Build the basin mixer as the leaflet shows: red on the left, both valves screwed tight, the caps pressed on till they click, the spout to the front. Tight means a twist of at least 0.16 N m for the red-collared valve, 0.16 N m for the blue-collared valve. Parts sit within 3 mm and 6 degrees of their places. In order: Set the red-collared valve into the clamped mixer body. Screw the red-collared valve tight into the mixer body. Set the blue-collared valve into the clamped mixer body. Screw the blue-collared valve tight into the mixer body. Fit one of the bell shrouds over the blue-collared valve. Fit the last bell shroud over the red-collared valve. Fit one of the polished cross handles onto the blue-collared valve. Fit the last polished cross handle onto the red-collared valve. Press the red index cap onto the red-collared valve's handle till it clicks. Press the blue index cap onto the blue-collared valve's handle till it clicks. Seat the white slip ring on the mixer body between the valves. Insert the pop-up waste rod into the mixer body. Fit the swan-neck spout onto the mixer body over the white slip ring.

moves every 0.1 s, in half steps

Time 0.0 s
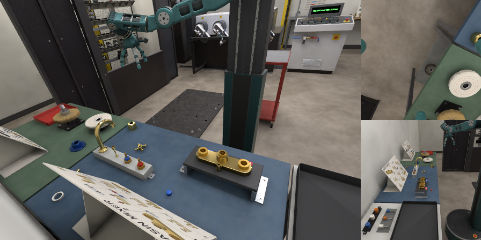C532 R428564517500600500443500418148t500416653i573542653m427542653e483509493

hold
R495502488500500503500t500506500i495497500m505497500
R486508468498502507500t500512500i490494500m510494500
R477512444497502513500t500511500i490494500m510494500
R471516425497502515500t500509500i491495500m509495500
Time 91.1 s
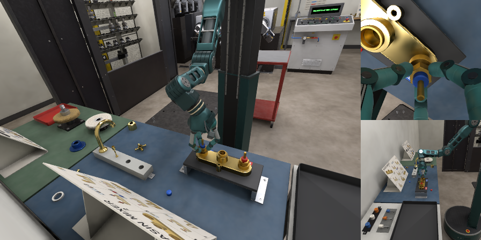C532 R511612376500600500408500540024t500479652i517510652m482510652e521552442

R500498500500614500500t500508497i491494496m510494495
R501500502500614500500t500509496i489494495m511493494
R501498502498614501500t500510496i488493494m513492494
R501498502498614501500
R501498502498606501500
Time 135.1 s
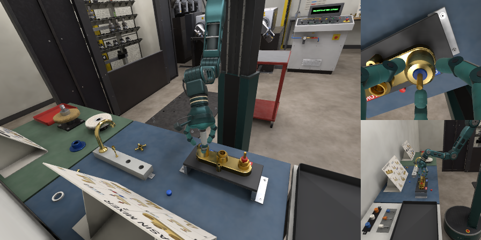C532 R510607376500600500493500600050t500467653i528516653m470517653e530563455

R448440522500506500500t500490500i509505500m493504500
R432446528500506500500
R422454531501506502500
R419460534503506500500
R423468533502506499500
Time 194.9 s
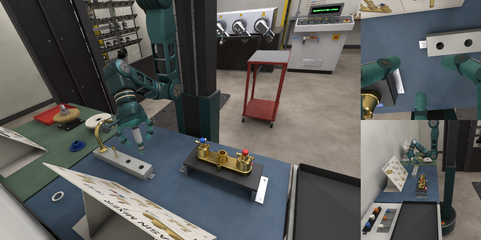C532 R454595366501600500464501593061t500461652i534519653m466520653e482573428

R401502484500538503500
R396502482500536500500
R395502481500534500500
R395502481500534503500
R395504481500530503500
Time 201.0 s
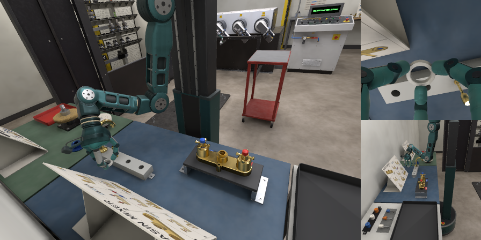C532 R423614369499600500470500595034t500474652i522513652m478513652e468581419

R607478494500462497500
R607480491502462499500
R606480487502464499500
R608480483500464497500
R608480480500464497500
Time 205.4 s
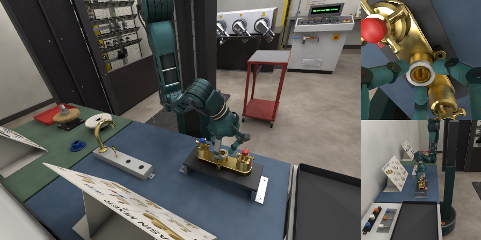C532 R528611366500600500400500501037t500473652i523513653m476514653e485582420

R499472498t500497500i503501500m497501500
R492464494500512500500t500497500i503502500m497502500
R483464489500526500500
R470468483500534500500
R459474479500536500500t500499500
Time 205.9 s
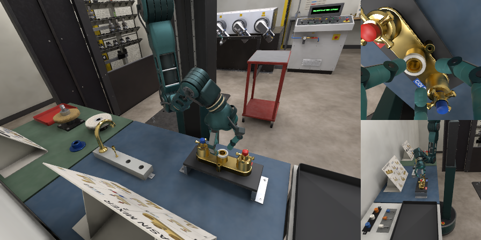C532 R524602364500600500401500517044t500469652i526515653m473515653e486582418

R452480477500536500500
R448484478501538502500
R445488481500538503500
R443490482498536501500
R439492486500536500500
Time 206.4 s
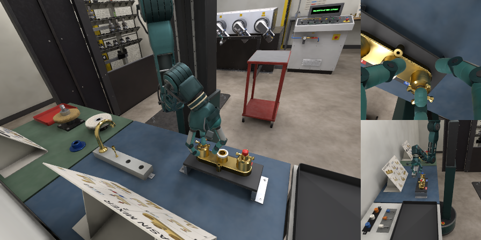C532 R510598359500600500413500549045t500469652i527515653m473516653e484582418

R437492487500538500500
R434494490498538501500
R431494493500536503500
R425496495501536502500
R423496499500538500500
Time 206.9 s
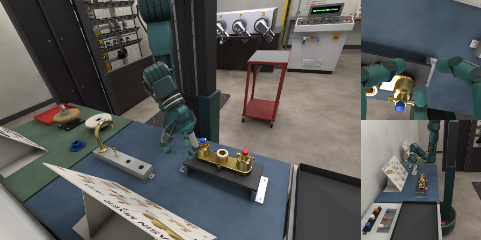C532 R492596356501600500435500576045t500469652i527515653m473516653e481582419

R422496503498538501500
R416496505500538503500
R411498512501536502500
R406500516501536502500
R401500523500536503500
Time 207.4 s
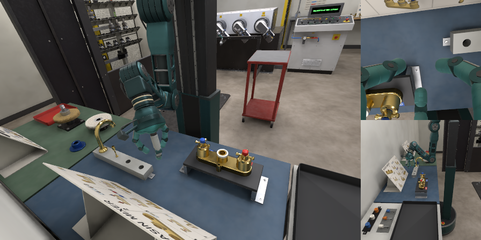C532 R469596359501600500465501594045t500469652i527515653m473516653e479582422

R399500530500534503500
R402502538501532502500
R403504543501530502500
R405504548501526502500
R406506553501522502500
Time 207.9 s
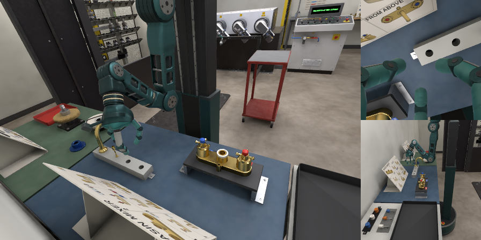C532 R443596369501600499493501600045t500469652i527515653m473516653e476582422

R411508559501518502500
R415510566501516502500
R423514573501512502500
R432522575501510502500
R447532568501506502500
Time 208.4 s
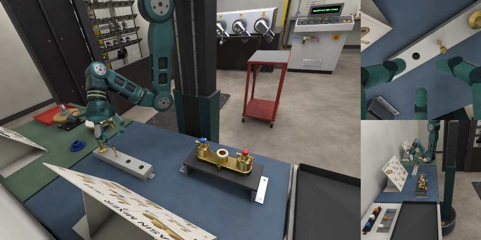C532 R422600387501600499508501600045t500469652i527515653m473516653e472582424

R464540551
R482538528501500502500
R495530509
R500518500
R502506499501500502500
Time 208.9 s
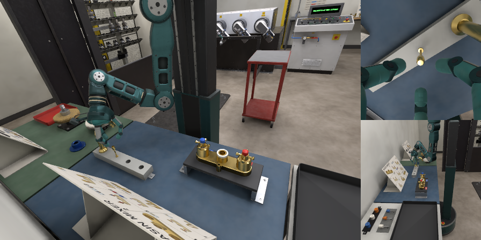C532 R417608394500600499509501600045t500469652i527515653m473516653e474582426

hold
hold
hold
hold
R499500498
hold
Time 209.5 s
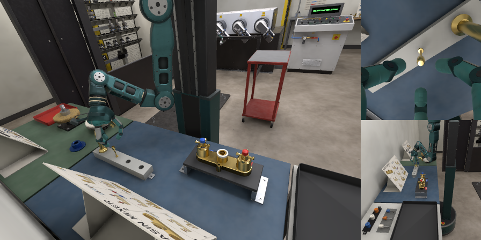C532 R417608394500600500509500600045t500469652i527515653m473516653e474582426

R499498498
hold
hold
hold
R500514500t500504500i495497500m505497500
R500528500
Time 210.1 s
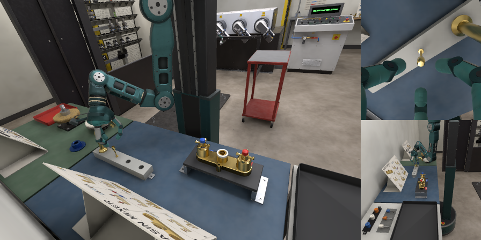C532 R416609394500600500509500600044t500470652i526515653m474515653e475582426

R501540502t500504500m505497500
R501546502t500504500i495497500m505497500
R501540502t500504500i495497500m505497500
R500526500t500504500i495497500m505497500
R502514499t500504501i495497500m505497500
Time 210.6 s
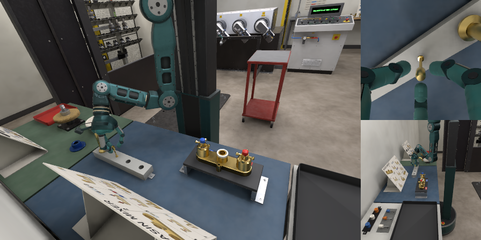C532 R417619394500600500509500600027t500476652i518510653m482511653e479582427

Rt500504501i495497500m505497500
R500500500t500505500i495497500m505497500
Rt500506500i495497500m505497500
Rt500506500i495497500m505497500
Rt500506500i495497500m505497500
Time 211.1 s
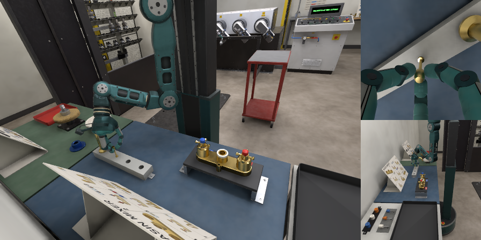C532 R417619394500600500509500600012t500484653i512507653m488507653e479582427

Rt500502499i498499499m502499499
Rt500504497i494496496m506496496
Rt500508495i490494493m511494493
Rt500510495i488493492m512493492
Rt500509496i489493493
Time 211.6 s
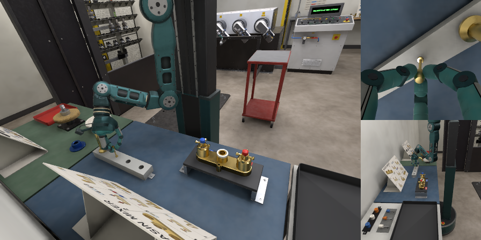C532 R417619394500600500509500600009t500485652i510506652m490506652e479583427

R500498500m511494494
R500492500i489494494
R500482500
R500466500
R502452496
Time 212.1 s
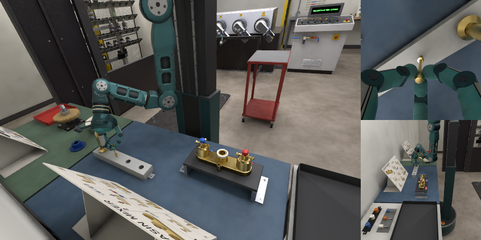C532 R417615394500600500509500600009t500485652i510506652m490506652e478582427

R512450477500492500500
R525456453500484500500
R544466431500478500500
R560470419500476500500
R572474418499474498500
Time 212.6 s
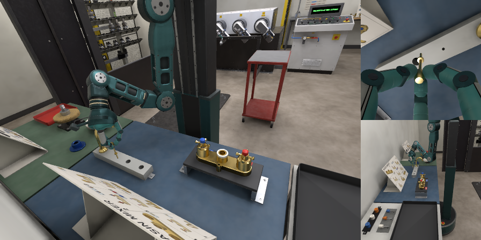C532 R425605381499600500494500600009t500485652i510506652m490506652e474582424

R581476422499474498500
R586478431499474498500
R591480437499474498500
R596482443499472498500
R600482448499472498500
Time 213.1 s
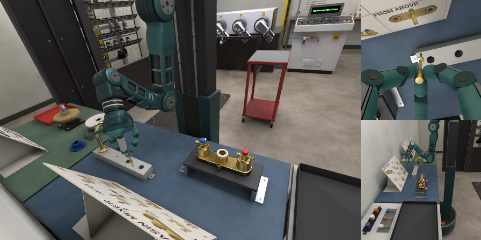C532 R448599363499600500470500595009t500485652i510506652m490506652e476582420

R600484455499474498500
R603484461499474498500
R606486468499474498500
R610486476499474498500
R612488484499472498500
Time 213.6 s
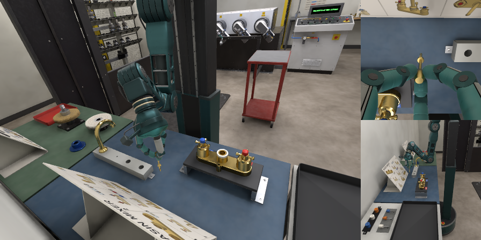C532 R476595353499600500448500585009t500485652i510506652m490506652e479582415

R613488489500472497500
R612490497500474497500
R612492506500474497500
R612494516499474498500
R609494524499474498500
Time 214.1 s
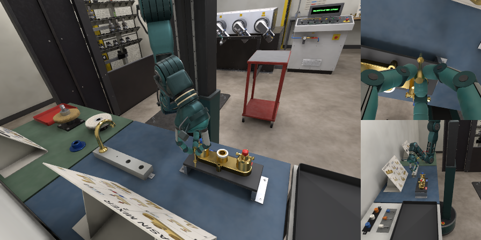C532 R506592353499600500429500570009t500485652i510506652m490506652e485581412

R601496533500474497500
R586500535500478497500
R551512523502486499500
R515522508
R500516500
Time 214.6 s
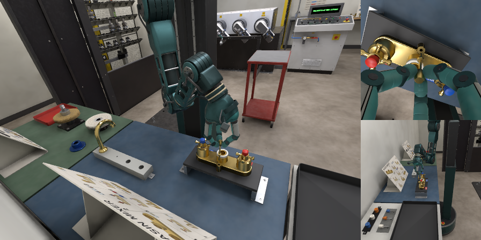C532 R524594359499600500418499558009t500485652i510506652m490506652e488581413

R497506500
R499500498499500498500
R500500500
hold
R500502500
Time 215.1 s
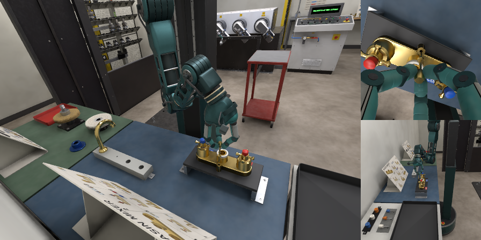C532 R524595359500600500418500558009t500485652i510506652m490506652e488581414

R497510500500500497500
R496518501500500494500
R496526501
R498530501
R500530500
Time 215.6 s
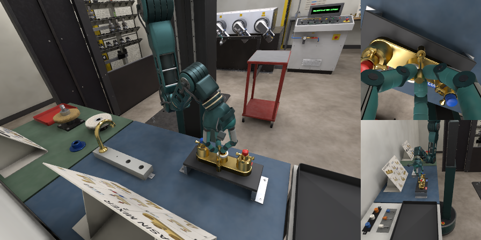C532 R523600359503600500419502558009t500485652i510506652m490506652e486582418

R500528500
R500524500
R500516500
R500508500
hold
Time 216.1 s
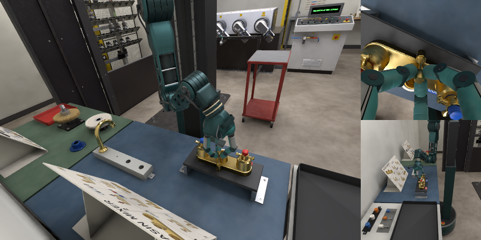C532 R523605359503600500419502558009t500485652i510506652m490506652e484582421

hold
R500500500t500504498i495497497m506496497
Rt500499500i499500500m501500500
R500498500i501500500m499500500
R500496500t500499500i501501500m498501500
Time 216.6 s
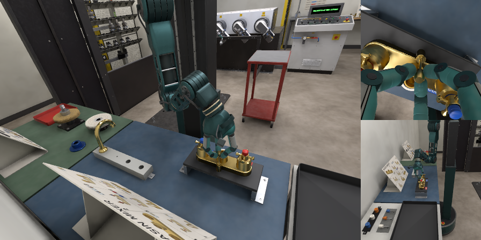C532 R523605359502600500419502558012t500484653i511507653m488507653e484582421

R500484500t500498500i502501500
R495472497500502500500t500497500i502501500m498501500
R468476480502512499500t500492500i508505500m492505500
R437486462502524499500t500487500i513507500m487507500
R412490454500532500500t500484500i516509500m484509500
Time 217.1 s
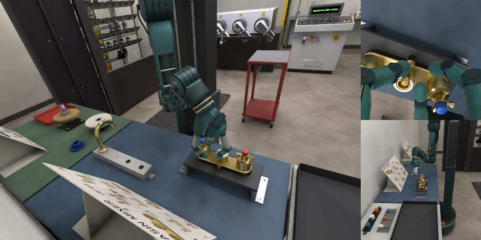C532 R514600354503600500426503567033t500473653i521512653m479512653e485582418

R400490456500536503500t500482500i517510500m483510500
R395490462500536503500t500487500i514508500m487508500
R395490471500536500500t500493500
R393490478500534500500i504502500
R391490485500534503500
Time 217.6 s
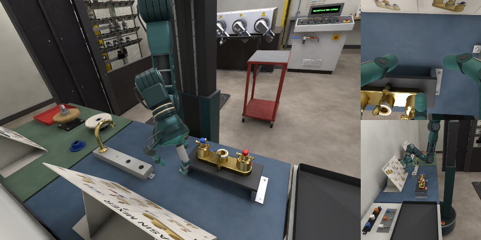C532 R486597346504600499451503587067t500458653i536521653m464521653e481581414

R390490493500534503500
R389490502500536503500
R391488510501534502500
R392488517501534502500
R393490525501534502500
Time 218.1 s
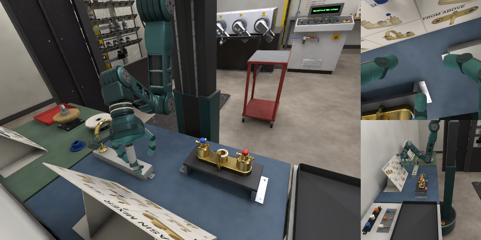C532 R457594348503600498481502598067t500458653i536521653m464521653e474581411

R395490531500534503500
R397490539501534504500
R401488547503534503500
R406488553501534502500
R408488559501534502500
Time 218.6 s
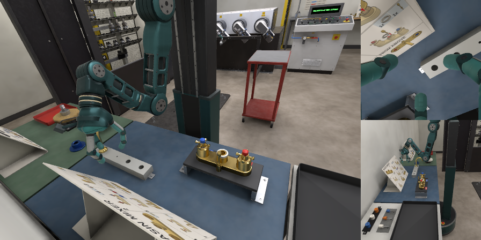C532 R430592360502600498513502599067t500458653i536521653m464521653e466580412

R413488568501532502500
R417488572501532502500
R424488577501532502500
R430490582503532503500
R435490588504534502500
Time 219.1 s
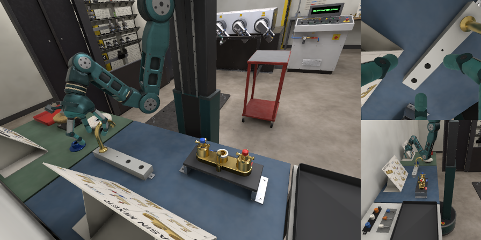C532 R410589381501600498542501591067t500458653i536521653m464521653e459579416

R441488591503534500500
R446488595501532502500
R455490595501530502500
R466496584503526500500
R477502563503520500500
